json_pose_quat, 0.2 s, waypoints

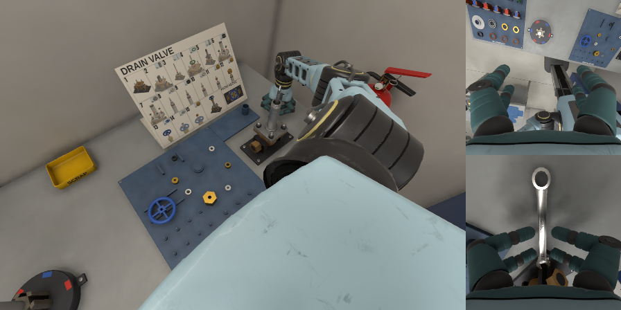R 333 -653 10, -3 7 -100, -91 -40 0, 19, tips 19 -18 109, 19 18 109, -19 18 109, -19 -18 109. L 393 239 581, 0 0 -100, 0 -100 0, 100, tips 19 58 131, 19 -58 131, -19 -58 131, -19 58 131. Base. Head -52 58. Camera 95 -56 668, 33 -42 -85, -79 -61 0
{"right": {"position": [0.333, -0.653, 0.010], "rotation": [0.021, -0.838, 0.545, 0.032], "gripper": 0.019, "thumb": [0.019, -0.018, 0.109], "index": [0.019, 0.018, 0.109], "middle": [-0.019, 0.018, 0.109], "ring": [-0.019, -0.018, 0.109]}, "left": {"position": [0.393, 0.239, 0.581], "rotation": [0.000, -1.000, 0.000, 0.001], "gripper": 0.100, "thumb": [0.019, 0.058, 0.131], "index": [0.019, -0.058, 0.131], "middle": [-0.019, -0.058, 0.131], "ring": [-0.019, 0.058, 0.131]}, "base": [0.000, 0.000, 0.000], "head": [-0.910, 1.010]}

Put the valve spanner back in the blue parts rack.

{"right": {"position": [0.334, -0.653, -0.006], "rotation": [0.020, -0.837, 0.545, 0.032], "gripper": 0.020, "index": [0.019, 0.019, 0.109]}, "left": {"position": [0.394, 0.239, 0.580]}}
